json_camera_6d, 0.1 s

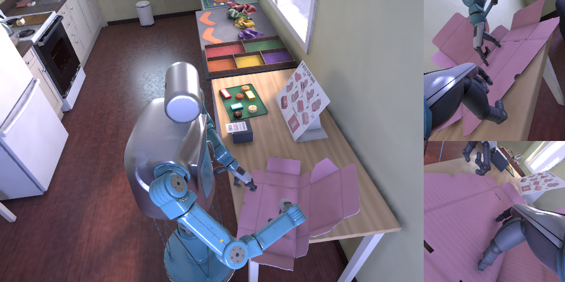R 321 336 1269, 11 69 71, 7 -72 69, 71, tips 9 -12 120, 15 103 124, 6 44 74. L 164 235 1373, 19 74 65, -84 -21 49, 29, tips 16 -16 107, 16 -77 108, 6 -43 75. Base. Camera 1166, -9 -71 -70
{"right": {"position": [0.321, 0.336, 1.269], "rotation": [-0.991, 0.024, 0.131, 0.073, -0.722, 0.688], "gripper": 0.071, "thumb": [0.009, -0.012, 0.120], "index": [0.015, 0.103, 0.124], "middle": [0.006, 0.044, 0.074]}, "left": {"position": [0.164, 0.235, 1.373], "rotation": [-0.500, 0.641, -0.582, -0.845, -0.212, 0.492], "gripper": 0.029, "thumb": [0.016, -0.016, 0.107], "index": [0.016, -0.077, 0.108], "middle": [0.006, -0.043, 0.075]}, "base": [0.000, 0.000, 0.000]}

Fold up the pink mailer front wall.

{"right": {"position": [0.318, 0.337, 1.263], "rotation": [-0.992, 0.011, 0.128, 0.082, -0.708, 0.701], "gripper": 0.059, "thumb": [0.015, -0.007, 0.122], "index": [0.016, 0.090, 0.127], "middle": [0.006, 0.044, 0.075]}, "left": {"position": [0.180, 0.241, 1.383], "rotation": [-0.622, 0.591, -0.515, -0.762, -0.302, 0.573], "gripper": 0.029, "thumb": [0.016, -0.016, 0.107], "index": [0.016, -0.077, 0.108], "middle": [0.006, -0.043, 0.075]}, "base": [0.000, 0.000, 0.000]}
